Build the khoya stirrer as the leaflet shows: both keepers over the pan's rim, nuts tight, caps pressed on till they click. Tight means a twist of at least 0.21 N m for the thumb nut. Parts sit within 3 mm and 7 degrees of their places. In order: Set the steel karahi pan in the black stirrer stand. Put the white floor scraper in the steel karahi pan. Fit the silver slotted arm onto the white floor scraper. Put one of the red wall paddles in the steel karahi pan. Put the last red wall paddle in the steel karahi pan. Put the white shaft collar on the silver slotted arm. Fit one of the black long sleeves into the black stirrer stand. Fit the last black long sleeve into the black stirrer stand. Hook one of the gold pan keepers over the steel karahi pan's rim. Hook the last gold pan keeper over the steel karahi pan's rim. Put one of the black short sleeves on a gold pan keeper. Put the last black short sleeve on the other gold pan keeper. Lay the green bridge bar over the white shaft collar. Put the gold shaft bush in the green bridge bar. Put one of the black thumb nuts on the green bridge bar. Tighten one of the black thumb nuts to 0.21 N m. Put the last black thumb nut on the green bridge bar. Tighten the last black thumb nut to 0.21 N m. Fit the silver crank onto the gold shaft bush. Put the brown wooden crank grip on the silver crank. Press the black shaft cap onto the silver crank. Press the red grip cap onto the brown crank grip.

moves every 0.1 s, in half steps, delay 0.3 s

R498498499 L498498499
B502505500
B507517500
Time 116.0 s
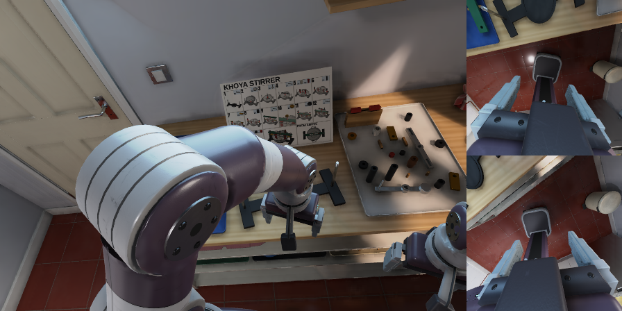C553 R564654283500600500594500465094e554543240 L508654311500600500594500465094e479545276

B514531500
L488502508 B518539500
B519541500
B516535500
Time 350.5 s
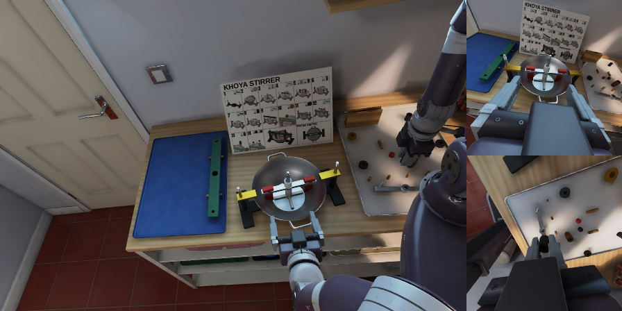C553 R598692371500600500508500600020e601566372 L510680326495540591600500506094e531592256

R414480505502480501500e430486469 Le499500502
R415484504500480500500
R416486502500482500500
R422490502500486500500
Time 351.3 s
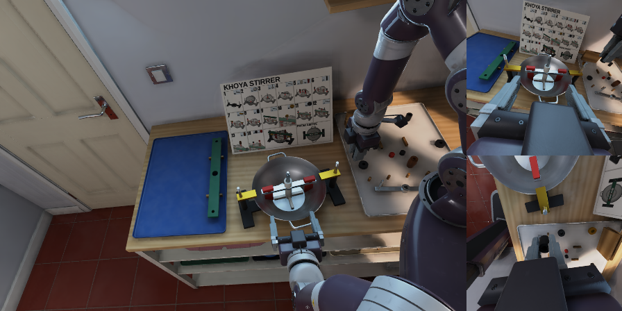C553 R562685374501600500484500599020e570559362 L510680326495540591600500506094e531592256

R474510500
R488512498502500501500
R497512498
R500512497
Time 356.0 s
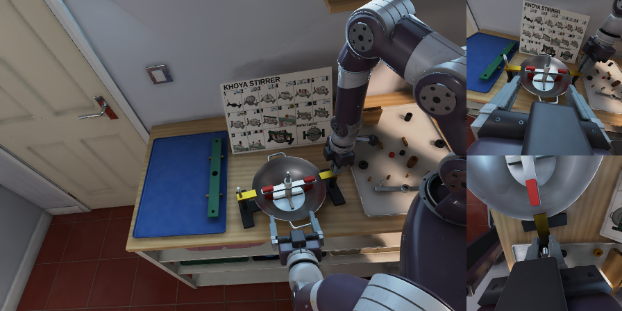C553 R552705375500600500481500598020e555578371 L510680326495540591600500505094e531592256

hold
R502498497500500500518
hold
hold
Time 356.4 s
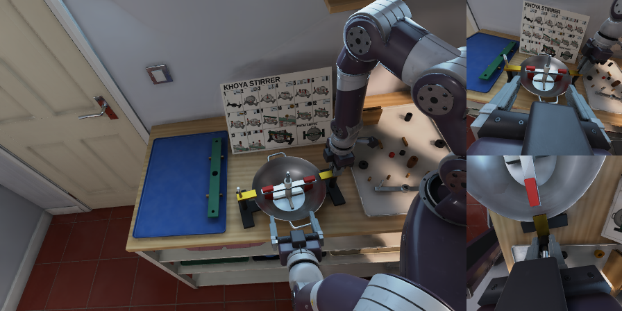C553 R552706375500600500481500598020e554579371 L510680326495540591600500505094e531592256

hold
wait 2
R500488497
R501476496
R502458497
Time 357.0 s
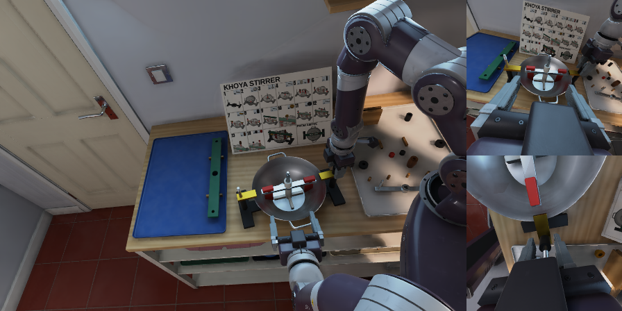C553 R552706375500600500481500598038e554579371 L510680326495540591600500505094e531592256

R506444499
R510442503500506500500e530450472
R518450507500512500500
R527466514500520500500
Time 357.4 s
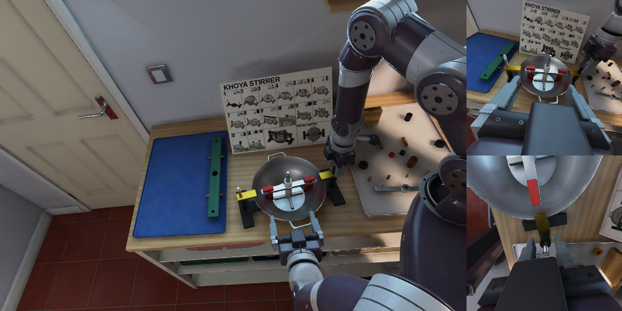C553 R552701375500600500481500598038e556574369 L510680326495540591600500505094e531592256

R535480523500526500500
R540490527498528499500
R543494529498530499500
R545496531500532500500
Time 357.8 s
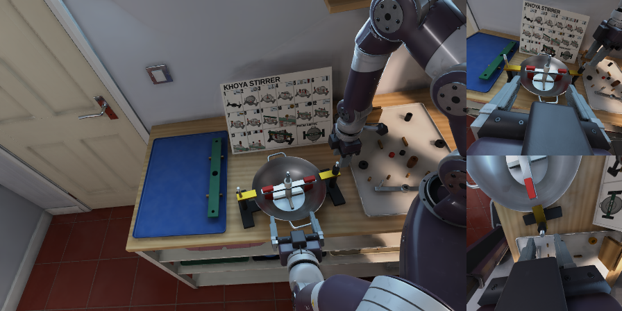C553 R555691377499600501490499599038e562565365 L510680326495540591600500505094e531592256

R546498532500532500500
R546498529500532500500
R546498529501532498500
R545498531501532498500
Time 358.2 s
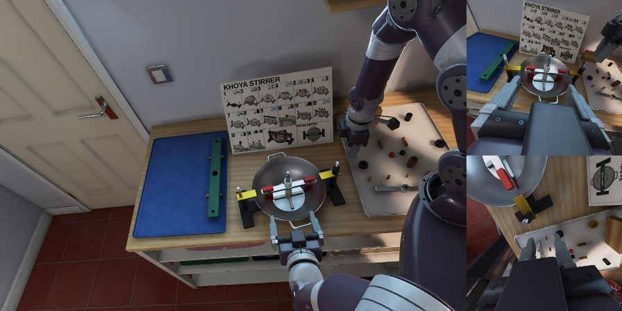C553 R564690384500600500512500599038e570565368 L510680326495540591600500505094e531592256

R546500529501532498500
R546502529501532498500
R545506531502532501500
R545512531502532501500
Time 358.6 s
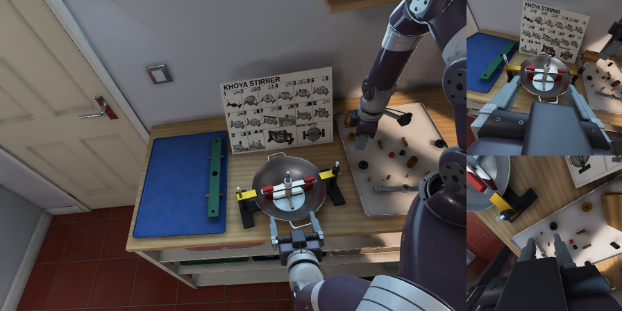C553 R573690391500600500535501594038e578565372 L510680326495540591600500505094e531592256

R546514529503532500500
R545516531503532500500
R543516532501530498500
R543518532501532498500
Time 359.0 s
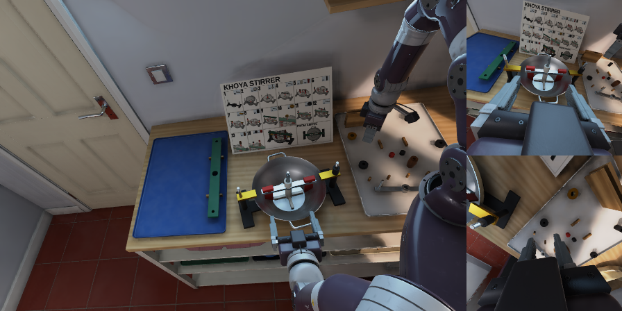C553 R583692397499600500557501582038e586568376 L510680326495540591600500505094e531592256

R543518532503532500500
R542518531503532500500
R542516531503532500500
R543516529503530500500
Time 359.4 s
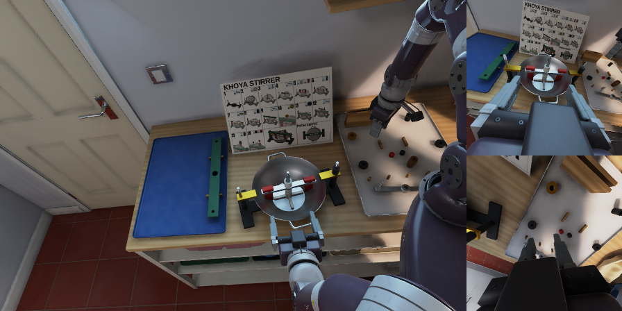C553 R592696405499600501575500566038e592573380 L510680326495540591600500505094e531592256

R543514529503530500500
R543516529502532501500
R542516531502532501500
R542516531503532500500
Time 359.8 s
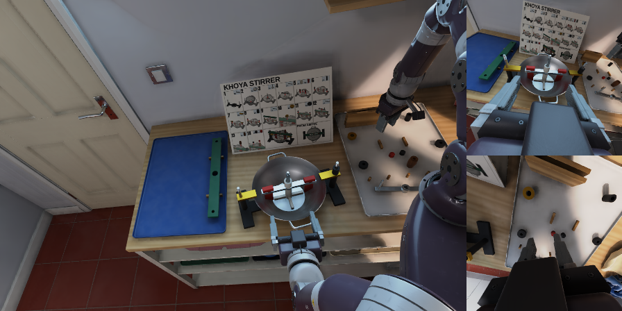C553 R601700412499600502588500547038e599578383 L510680326495540591600500505094e531592256

R542514531503532500500
R542516531503532500500
R542516531503532500500
R543516532503532500500
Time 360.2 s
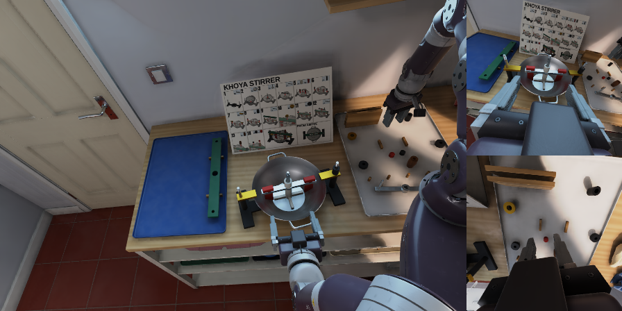C553 R610704419499600503597500525038e605584386 L510680326495540591600500505094e531592256

R543516532503530500500
R547520535503530500500
R548524539501528498500
R553526545503524500500
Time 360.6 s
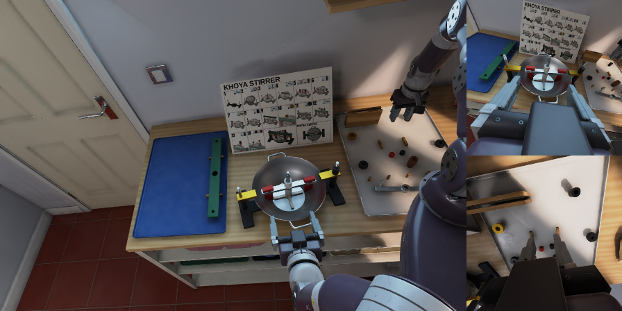C553 R619708426500600504600500501038e610591388 L510680326495540591600500505094e531592256

R557530548503522500500
R554532548503520500500
R548532543504516498500
R535528530504510498500
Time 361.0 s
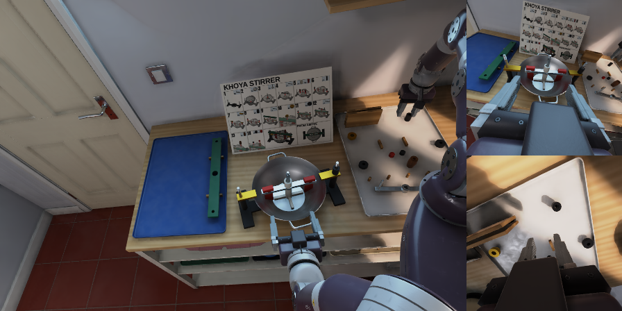C553 R630713435501600505598500480038e616602390 L510680326495540591600500505094e531592256

R522526517502506497500
R508522509
R500518503
R500512500502500501500
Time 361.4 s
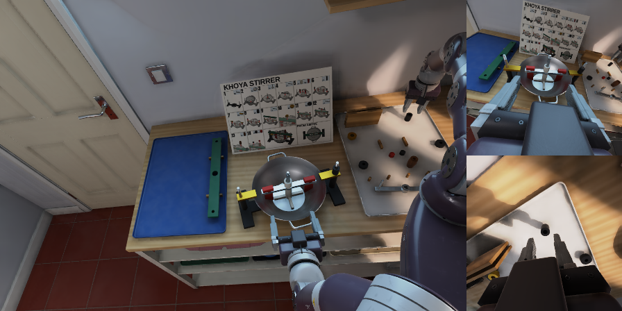C553 R640720444501600506595501468038e620619390 L510680326495540591600500505094e531592256

R498506499
R500502497
hold
R500498497
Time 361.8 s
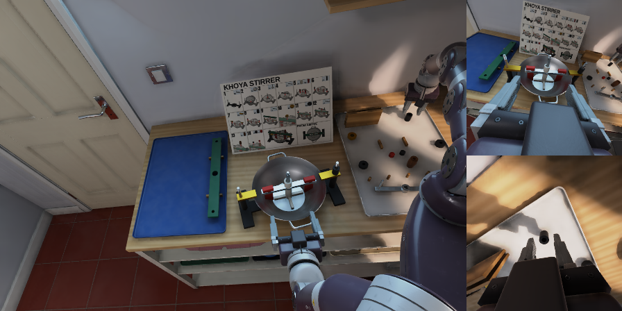C553 R641725446502600506594500467038e620626390 L510680326495540591600500505094e531592256

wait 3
R497498498
hold
R497496498
hold
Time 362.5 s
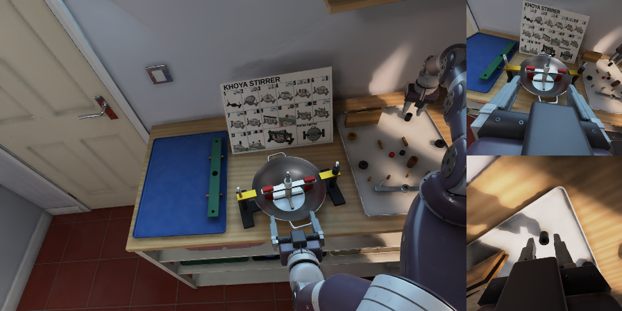C553 R641725446502600507594501467038e620626390 L510680326495540591600500505094e531592256

hold
hold
R500500497
R501504496
R501508496
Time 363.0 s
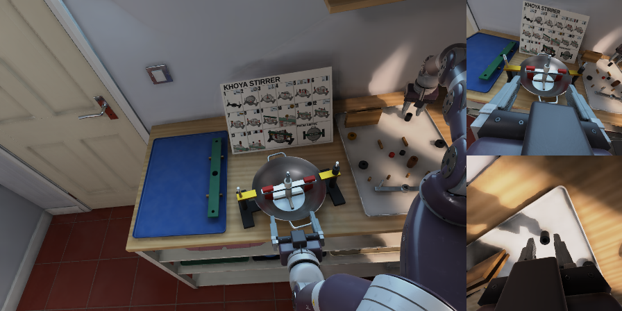C553 R641725446502600506595501467038e620626390 L510680326495540591600500505094e531592256

R500510497
R500516497
R500518497
R500518497
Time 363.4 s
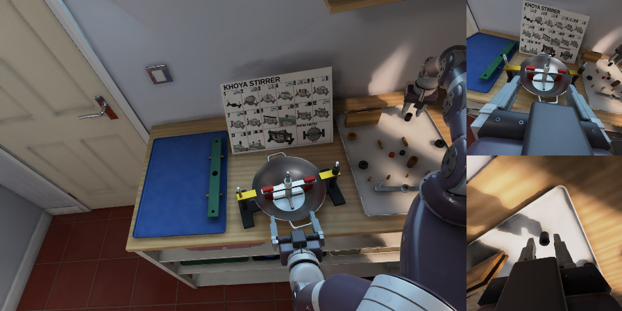C553 R641727446502600506594501467038e620627390 L510680326495540591600500505094e531592256

R500512500501500498500
R500508497
R498504496
hold
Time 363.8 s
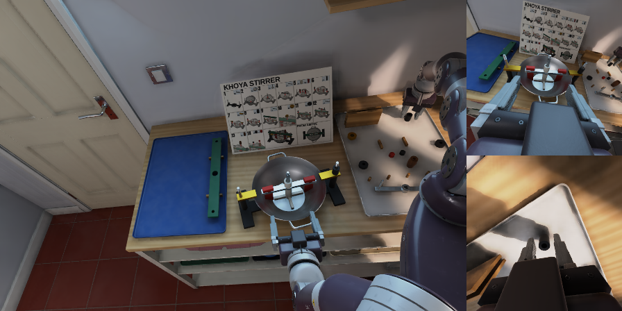C553 R641731446502600506594501467038e620633389 L510680326495540591600500505094e531592256

hold
hold
R500498497500500500462
hold
hold
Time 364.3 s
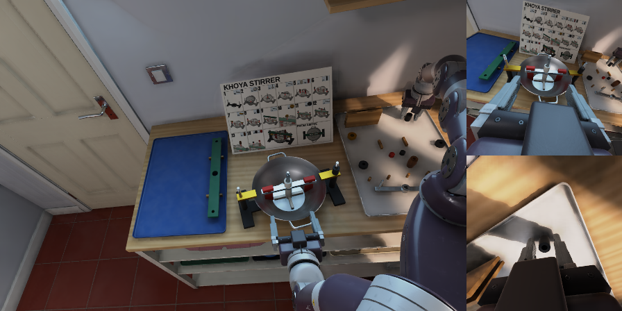C553 R641732446502600507595500467038e619634389 L510680326495540591600500505094e531592256

hold
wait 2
R500486497
R500472497
R498454496
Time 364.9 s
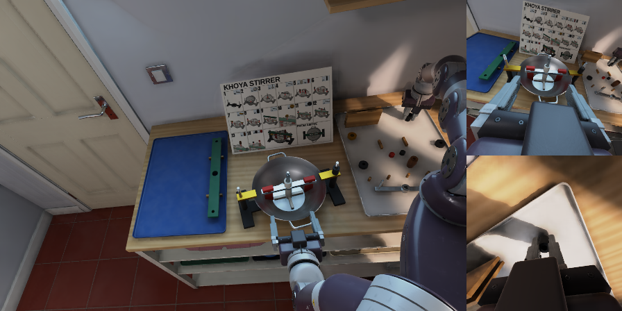C553 R641732446502600506595500467020e619635389 L510680326495540591600500505094e531592256

R495440493500498500500
R484432485500492500500
R470434473499488502500
R453440463499480502500
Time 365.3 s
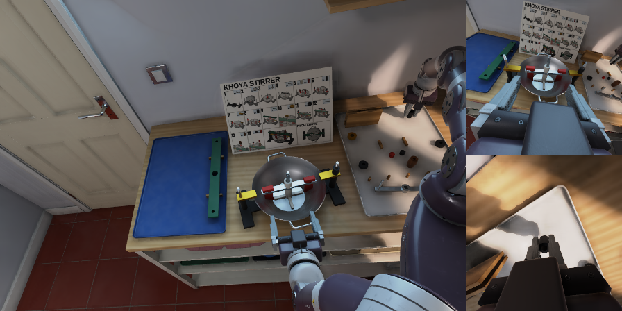C553 R641725446502600507595500467020e620628390 L510680326495540591600500505094e531592256

R441450453497476500500
R432456451497472500500
R431460452499470502500
R430460449499470502500
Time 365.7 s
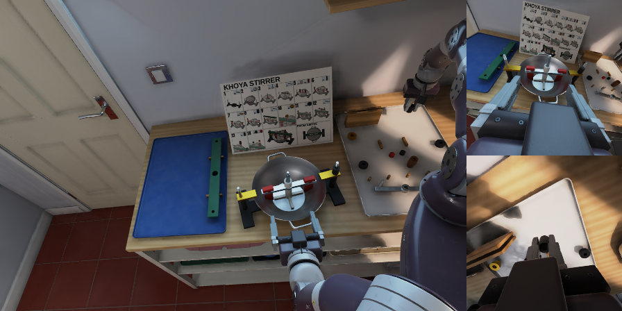C553 R633713440502600508598500478020e618607390 L510680326495540592600500505094e531592256

R433460446497470500500
R433460446497470500500
R432460448499470502500
R432462448499470502500
